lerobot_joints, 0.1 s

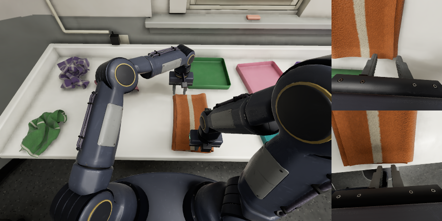R joints -62 28 -50 140 5 27 13, 275 -141 57, 0 1 -100, -4 -100 -1, 18. L joints -20 71 19 52 -38 74 -138, 577 -70 59, 0 1 -100, 4 100 1, 42. Torso joints 529. Base. Head 0 56. Camera 44 0 681, 56 0 -83, 0 -100 0
{"right_j1.pos": -62.5, "right_j2.pos": 27.8, "right_j3.pos": -50.1, "right_j4.pos": 139.6, "right_j5.pos": 4.9, "right_j6.pos": 27.0, "right_j7.pos": 12.9, "right_grip.pos": 17, "left_j1.pos": -20.3, "left_j2.pos": 70.9, "left_j3.pos": 19.0, "left_j4.pos": 51.6, "left_j5.pos": -37.9, "left_j6.pos": 73.8, "left_j7.pos": -138.0, "left_grip.pos": 38, "t1.pos": 529.1, "forward.pos": 0.0, "left.pos": 0.0, "turn_left.pos": 0.0, "pan.pos": 0.1, "tilt.pos": 56.1}

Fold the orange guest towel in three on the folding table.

{"right_j1.pos": -63.9, "right_j2.pos": 30.9, "right_j3.pos": -46.3, "right_j4.pos": 136.7, "right_j5.pos": 9.9, "right_j6.pos": 28.0, "right_j7.pos": 14.1, "right_grip.pos": 24, "left_j1.pos": -20.5, "left_j2.pos": 71.2, "left_j3.pos": 18.8, "left_j4.pos": 51.3, "left_j5.pos": -38.1, "left_j6.pos": 74.1, "left_j7.pos": -138.0, "left_grip.pos": 41, "t1.pos": 529.3, "forward.pos": 0.0, "left.pos": 0.2, "turn_left.pos": 0.0, "pan.pos": 0.0, "tilt.pos": 56.1}
